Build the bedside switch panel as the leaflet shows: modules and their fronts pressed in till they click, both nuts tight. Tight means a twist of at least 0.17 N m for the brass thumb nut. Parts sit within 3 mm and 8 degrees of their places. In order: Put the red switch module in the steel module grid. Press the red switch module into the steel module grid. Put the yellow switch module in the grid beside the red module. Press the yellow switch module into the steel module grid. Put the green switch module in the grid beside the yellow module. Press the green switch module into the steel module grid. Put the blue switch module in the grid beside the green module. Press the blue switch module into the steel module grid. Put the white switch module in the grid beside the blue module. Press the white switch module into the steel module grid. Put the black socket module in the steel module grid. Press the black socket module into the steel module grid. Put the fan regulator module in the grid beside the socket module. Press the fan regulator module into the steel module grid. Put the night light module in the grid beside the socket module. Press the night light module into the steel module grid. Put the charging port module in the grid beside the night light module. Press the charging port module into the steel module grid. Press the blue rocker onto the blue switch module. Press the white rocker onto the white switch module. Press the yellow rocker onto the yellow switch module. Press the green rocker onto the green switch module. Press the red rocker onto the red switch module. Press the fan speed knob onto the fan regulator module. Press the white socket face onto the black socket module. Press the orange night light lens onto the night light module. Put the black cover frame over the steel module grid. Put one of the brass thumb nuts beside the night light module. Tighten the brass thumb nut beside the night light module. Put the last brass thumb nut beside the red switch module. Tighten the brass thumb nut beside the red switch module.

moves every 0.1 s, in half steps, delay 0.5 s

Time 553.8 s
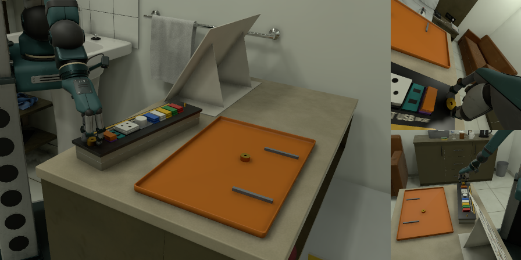C525 R450605447500600499548499412001t504536624i528559626m506544570e407483519

Rt509510497i496489496
Ri497488496
Rt501498500i498501500
Rt500495500i500504500
Rt499496499i502504499
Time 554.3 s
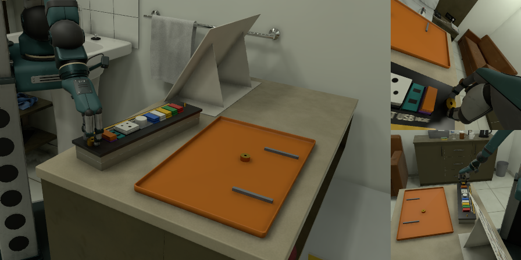C525 R450605447500600499548500412007t510532624i522562626m506544570e407483519

Rt495498499i506501499
Rt490502500i509497500
Rt488506500i510494500
Rt492507500i507493500
Rt499508500i501493499
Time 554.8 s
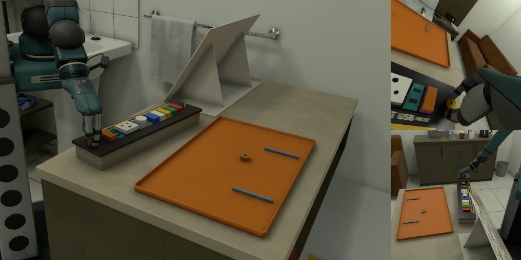C525 R450605447500600500548500412013t513528624i518566626m506544570e407483519

Rt506510499i495490498
Rt509512499i493488497
Rt510506499i495491497
Ri495491497
hold
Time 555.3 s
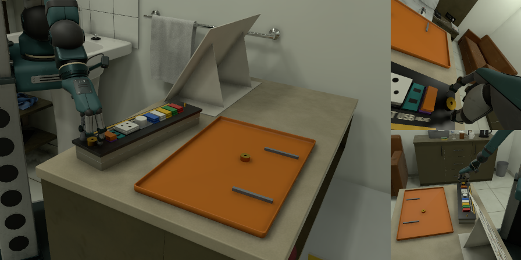C525 R450605447500600500548500412005t500532624i531560625m506544570e407483519

hold
Ri496491497
Rt508508499
hold
hold
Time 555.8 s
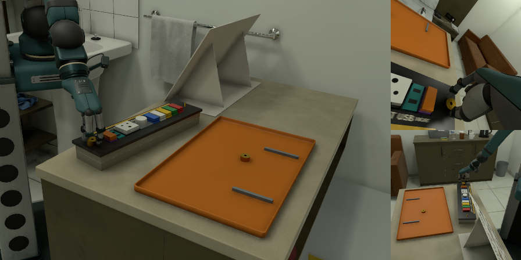C525 R450605447500600499548500412002t505535624i527559626m506544570e407483519

hold
Rt505509498i497490496
Rt501504499i499495498
Rt497498499i502501499
Rt497496500i502503500
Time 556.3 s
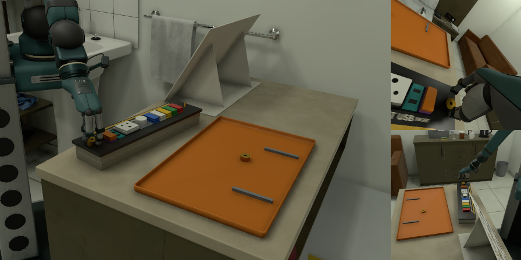C525 R450605447500600499548500412003t506534624i526560626m506544570e407483519

Rt501494500i499504500
Rt506494500i494505500
Rt510495500i490504500
R500500500t510497500i490503500
Rt499500500i500500501m500500501
Rt502500501i497501500m500499504
Rt502500500m500499504
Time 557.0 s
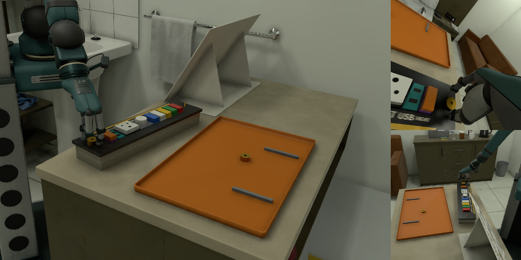C525 R450605447500600500548500412008t503531624i528563626m506544570e407483519

Rt504506500i497494499
Ri499494500
Ri500494500
Rt501502499i500497499
Rt501506498i501494497m500500499
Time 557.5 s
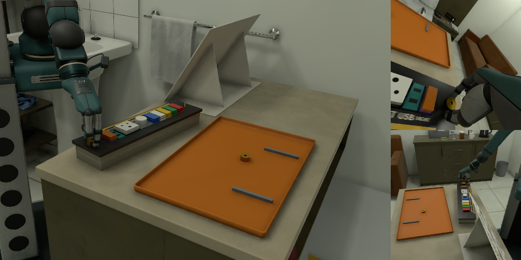C525 R450605447500600500548500412014t512526625i518568626m506544572e407483519

Rt501510497i501490496m500500497
Rt501511497i501490497
Rm500500497
Rm500500497
Rm500500497
Rm500500497
hold
Rm500500497
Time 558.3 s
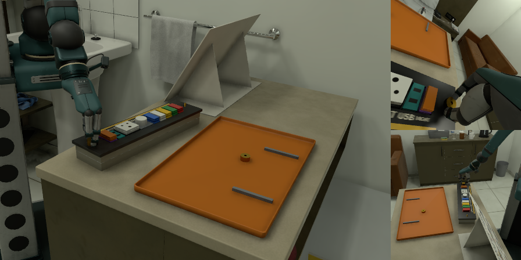C525 R450605447500600500548500412008t515530624i515563625m506543571e407483519

hold
Rm500500497
hold
hold
Rt500510497m500501499
hold
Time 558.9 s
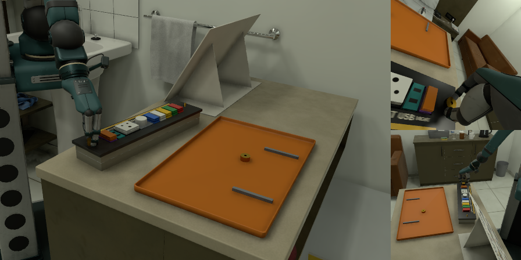C525 R450605447500600500548500412009t515530624i515563625m506544566e407483519

hold
Rt501505499i501495499m500499502
Rt500496500i500504500m500499503
Rt499495500i502505500
Rt493497500i506503500m500500503
Rt488502500i511498500
Rt486507500i513494500m500500502
Rt491508500i509492500
Rt499509500i502492499m500500501
Rt506511499i495489497m500500501
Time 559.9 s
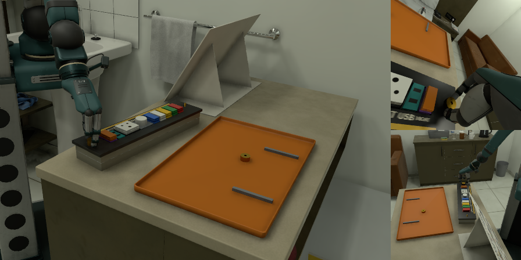C525 R450605447500600499548500412012t515528624i516566625m506543565e407483519

Rt509511499i493488497m500500501
Rt509506499i494491497m500500501
Rt510505499i495492497m500500501
Ri495492497
Rt510506498i494492496
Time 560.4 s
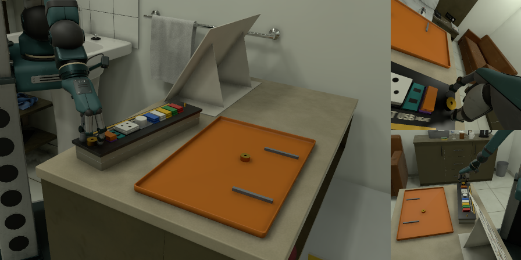C525 R450605447500600499548500412003t500534624i530560625m506543568e407483519

Rt511507497i494491496
Rt512508497i494491496
Rt511510497i495490497
Rt510511497i496489497m500500501
Rt509512496
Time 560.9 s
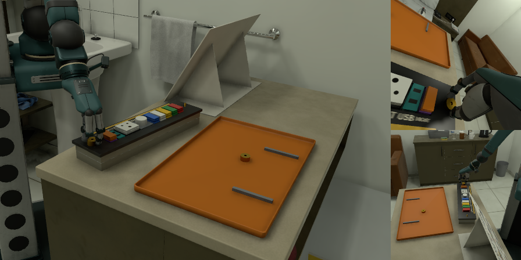C525 R450605447500600499548500412002t504535624i526560626m506543570e407483519

Rt504499500i498501500
Rt503496500i499504500
Rt501496500i499505500
Rt497497499i504503499
Rt490501499i510499499
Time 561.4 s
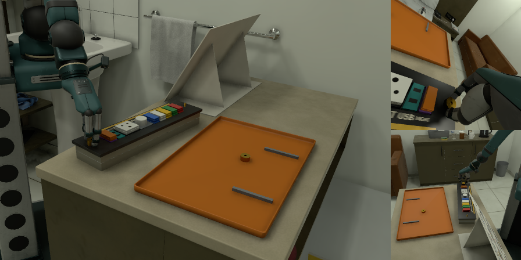C525 R450605447500600499548500412008t512530624i517563626m506543570e407483519

Rt485505500i513495500
Rt487507500i512493500
Rt495509500i505492499
Rt503511499i498490498
Rt509512499i494488497
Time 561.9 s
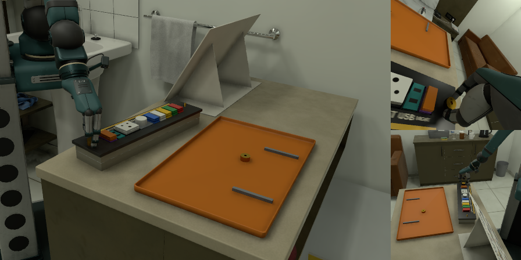C525 R450605447500600500548500412015t515526624i516568626m506543571e407483519

Rt510507500i494490498
Ri494491497
Rt510506499
Rt510506498i494491496
Rt511507498i494491496
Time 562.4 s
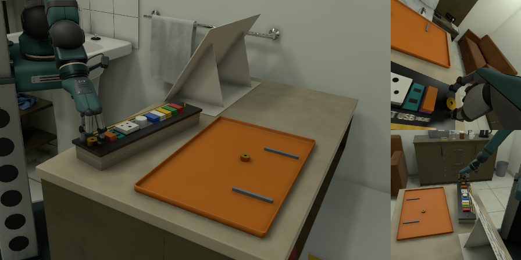C525 R450605447500600500548500412003t500534624i530560625m506543571e407483519

Rt511507497i493491496
Rt512508497i494490496
Ri495489496
Rt510511497
Rt505499500i498501500
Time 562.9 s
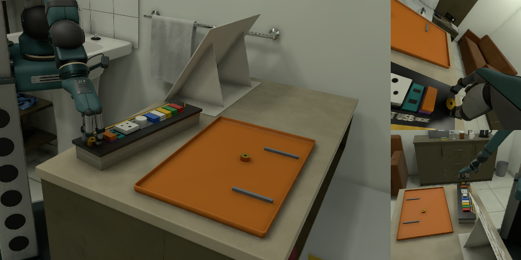C525 R450605447500600499548499412002t504535624i526560626m506543571e407483519

Rt504496500i499503500
Rt503495500i499505500
R500500500t500496500i502503500
Rt492499500i507501500
Rt486504500i512497500
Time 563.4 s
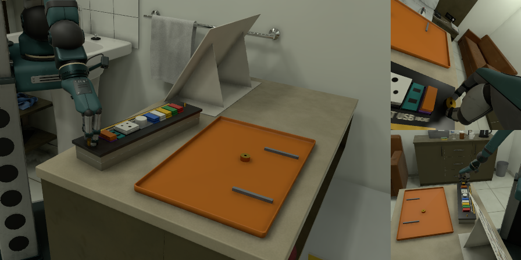C525 R450605447500600499548500412007t512531624i515563625m506543571e407483519

Rt485507500i513493500
Rt491508499i508492499
Rt501510499i501491498
Rt508511499i495489497
Rt510511499i493488497
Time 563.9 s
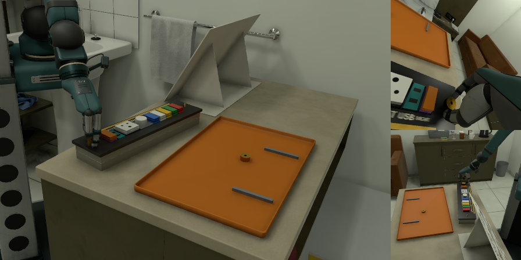C525 R450605447500600500548500412015t513526624i518568625m506543571e407483519

Rt509506500i494491498
Rt509505499i495491497
Rt510505498i495491496
Rt510506498i494491496
Rt511507498i493491496
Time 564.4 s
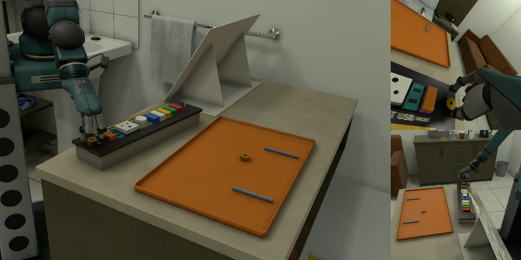C525 R450605447500600499548500412000t502537624i529559625m506543571e407483519

Rt512508497i494490496
Rt512509497i496490496
Rt511510497i498489497
Ri499489497
Rt505497500i498502500
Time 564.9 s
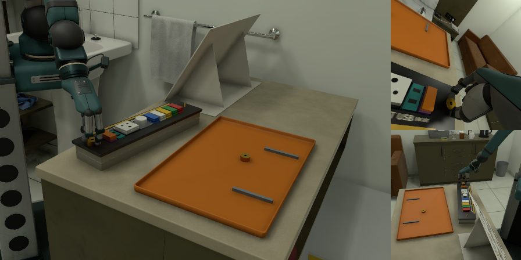C525 R450605447500600499548499412003t505535624i524561626m506543571e407483519

Rt505494500i499505500
Rt503494500
Rt496497500i505502500
Rt488502500i511498500
Rt485506500i514494500
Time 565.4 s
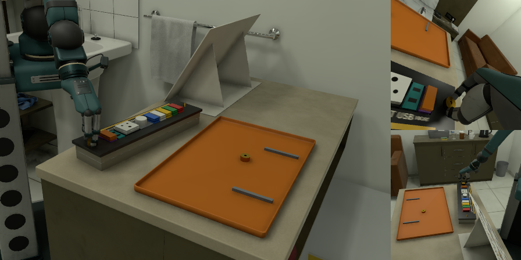C525 R450605447500600499548500412007t512532624i516563626m506543571e407483519

Rt488508500i510493500
Rt496509500i503492499
Rt505511499i497490498
Rt509512498i493488496
Rt510506499i494490497
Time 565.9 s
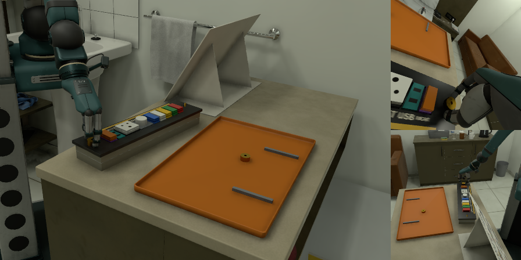C525 R450605447500600500548500412014t510526624i521567626m506543571e407483519

hold
Rt510505499i495491496
Ri494491496
Rt511506498i494491496
Rt512507497i494490496
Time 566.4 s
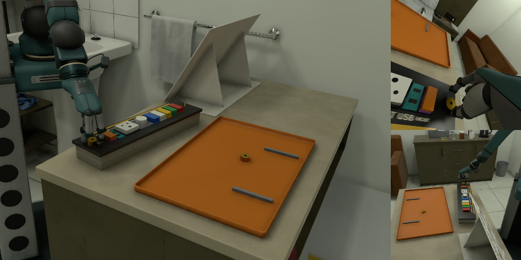C525 R450605447500600499548500412000t503538624i529559626m506543571e407483519

Rt512508497i494490496
Rt511509497i495489496
Rt510510497i498489497
Rt506498500i499501500
Rt505495500i499504500
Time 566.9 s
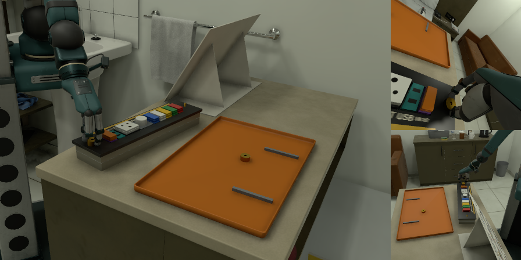C525 R450605447500600499548499412003t505535624i524562626m506543571e407483519

Rt503494500i499505500
Rt498496500i502503500
Rt491500500i509500500
Rt486505500i513496500
Rt486508500i513493500
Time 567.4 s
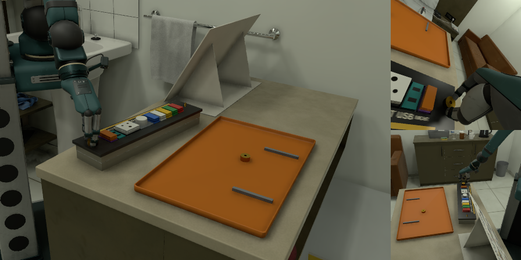C525 R450605447500600499548500412007t513531624i515563625m506543571e407483519

Rt493508500i506492500
Rt502510499i499491498
Rt508511499i494488497
Rt509511498i493487496
Rt509505500i494490497
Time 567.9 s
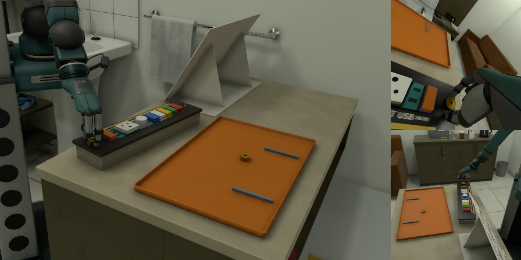C525 R450605447500600500548500412014t510526624i521567625m506543571e407483519

Rt509504499
Rt509504499i494491496
Rt510505498i493491496
Rt511506498
Rt511507497i494490496
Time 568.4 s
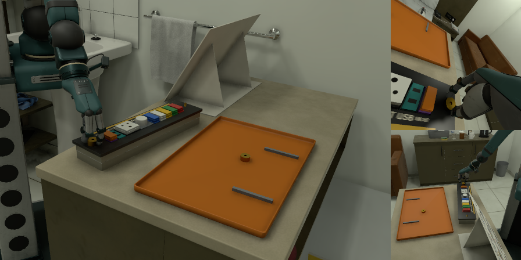C525 R450605447500600499548500412000t503538624i529560626m506543571e407483519

Rt511509497
Rt510510497
Ri499489497
Rt505496500i498503500
Rt505494500i499506500
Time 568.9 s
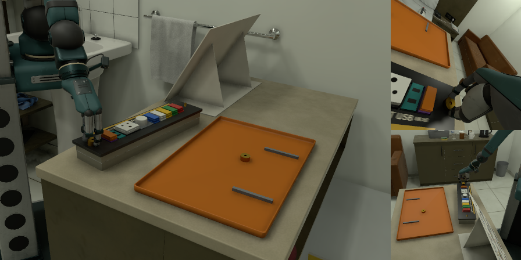C525 R450605447500600499548499412004t507534624i522562626m506543571e407483519

Rt502494500i500505500
Rt494498500i506502500
Rt487502500i512497500
Rt485507500i514494500
Rt490508500i509493500
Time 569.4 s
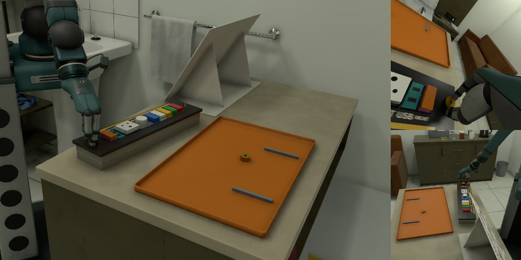C525 R450605447500600499548500412006t512532624i515563625m506543571e407483519

Rt499509500i502492499
Rt506511499i496489497
Rt509511498i493487496
Rt509506499i494490497
hold
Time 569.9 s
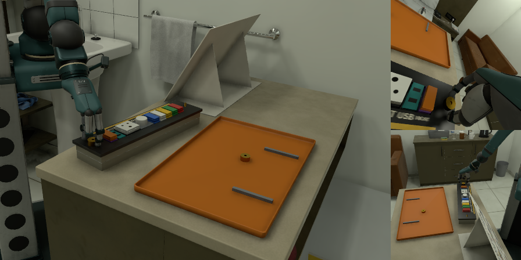C525 R450605447500600499548500412013t506527624i524566626m506543571e407483519

Rt509504499i494491496
Rt510505498i494491496
Rt510506498i493491496
Rt511507497i494490496
R499500502t511508497i494490496
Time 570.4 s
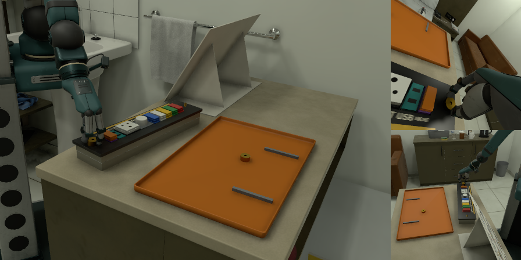C525 R450605447500600499548500412000t504538624i528560626m506543571e407483519

Rt511509497
Ri499489497
Rt505497500i499502500
Rt504494500i499505500
Ri499505500
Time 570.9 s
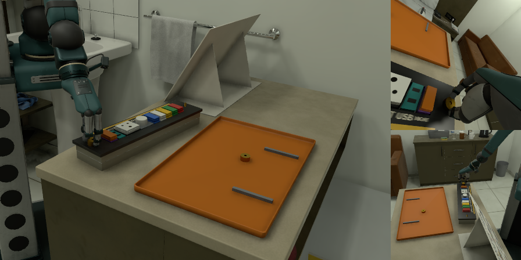C525 R450605447500600499548500412004t508534624i520562625m506543571e407483519

Rt497497500i503503500
Rt490501500i510500500
Rt485505500i514495500
Rt486507500i512493500
Rt495508500i505492500
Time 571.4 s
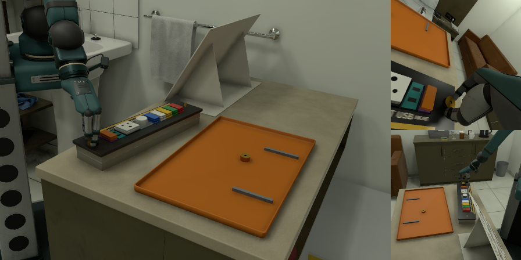C525 R450605447500600499548500412010t515529624i515565625m506543571e407483519

Rt504510499i498490498
Rt509512499i493488497
Rt510507500
Rt508505500
Rt509505499i495491497
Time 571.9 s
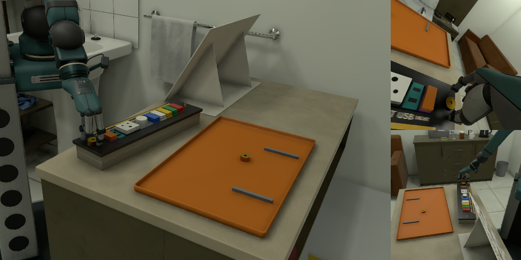C525 R450605447500600500548500412009t501530624i529563625m506543571e407483519

Rt509505498i494491496
Rt510505498i494491496
Rt511506497i494491496
Rt511508497i495490496
Rt511509497i496490496
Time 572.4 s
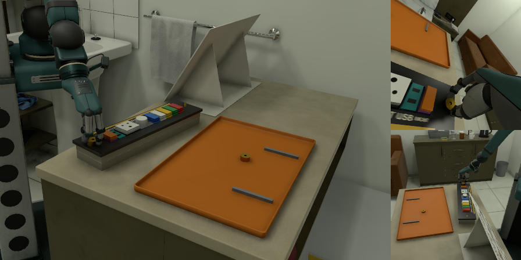C525 R450605447500600499548499412000t504537624i527560626m506543571e407483519

Rt510510497
Rt506498500i498501500
Rt505496500i498504500
Rt504494500i499506500
Rt500496500i501504500
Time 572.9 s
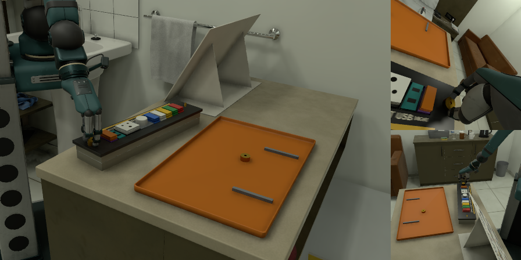C525 R450605447500600499548500412005t509533624i519562625m506543571e407483519

Rt492499500i507501500
Rt486503500i512496500
Rt485507500i513493500
Rt491508500i508493500
Rt500510500i501491499
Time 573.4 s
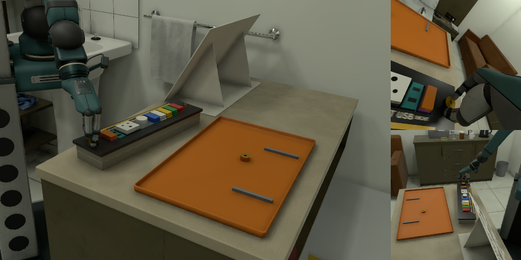C525 R450605447500600499548500412012t516528624i515566625m506543571e407483519

Rt508512499i495489497
Rt510511498i493487496
Rt509505499i494491497
hold
Rt509504499i494491497
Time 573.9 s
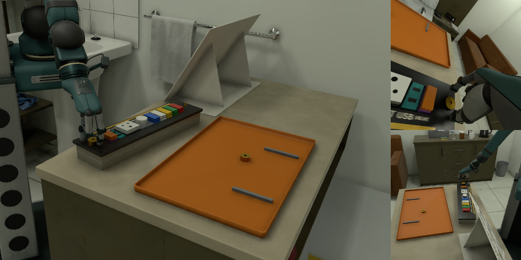C525 R450605447500600499548500412006t499531624i530562625m506543571e407483519

Rt510505498i494491496
Rt511506498i494491496
Rt512507497i495491496
Ri495490496
Rt511509497i497490497
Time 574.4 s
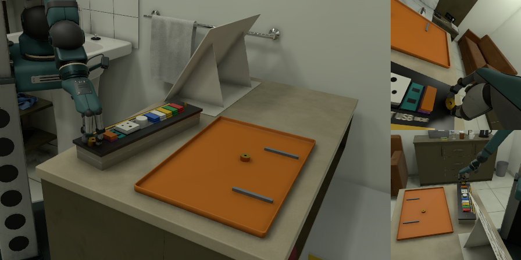C525 R450605447500600499548499412000t504538624i527560626m506543571e407483519

hold
Rt505497500i499503500
Rt504494500i499506500
Rt502494500
Rt495497500i504503500
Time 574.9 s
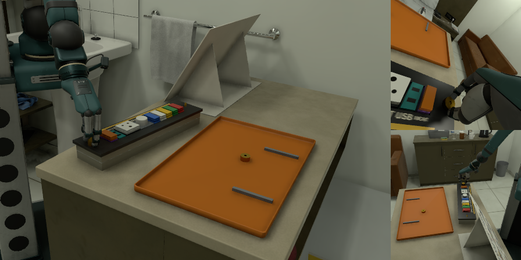C525 R450605447500600499548500412005t510533624i518562625m506543571e407483518

Rt488501500i510499500
Rt485506500i514495500
Rt489508500i511493500
Rt497509500i504492499
Rt505510499i497490498
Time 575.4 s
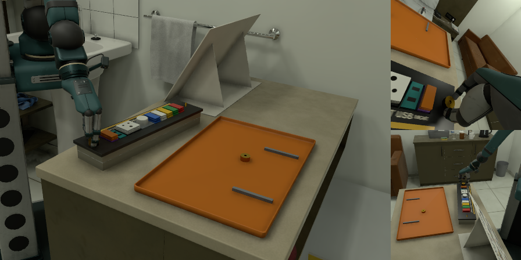C525 R450605447500600499548500412013t516527624i515567625m506543571e407483519

Rt509511499i493487497
Rt509506499i493489497
Rt508504500i495491497
Rt508504499i495491496
Rt509504498i495491496
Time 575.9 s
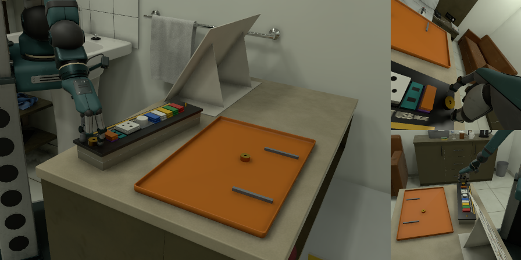C525 R450605447500600499548500412004t500534624i531561625m506543571e407483519

Rt510505498i494491496
Rt511506497i494491496
Rt511507497i494491496
Rt511508497
Ri498490497
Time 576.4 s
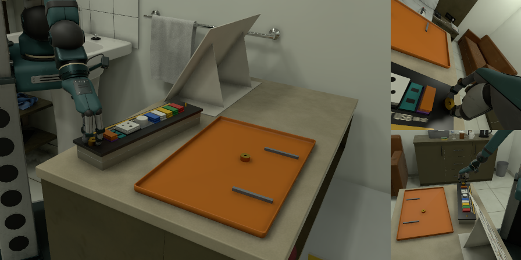C525 R450605447500600499548499412000t505537624i526560626m506543571e407483519

Rt505497501i498503501
Rt504494501i499506501
Rt503494500i499507500
Rt498496500i502504500
Rt491500500i508501500
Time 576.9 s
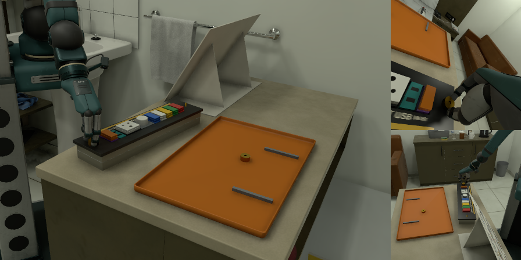C525 R450605447500600499548500412005t511533624i517561625m506543571e407483518

Rt486504500i513496500
Rt486507500i513493500
Rt493508500i507492500
Rt502510499i499491498
Rt508512499i494488497
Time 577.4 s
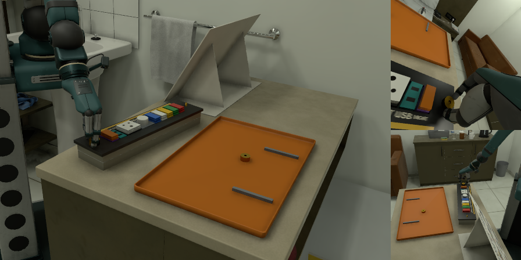C525 R450605447500600499548500412014t515526624i516567625m506543571e407483519

Rt509511498i493487496
Rt508504499i495491497
Ri495492497
Rt508503499i494492497
R499500502t510504498i494492496
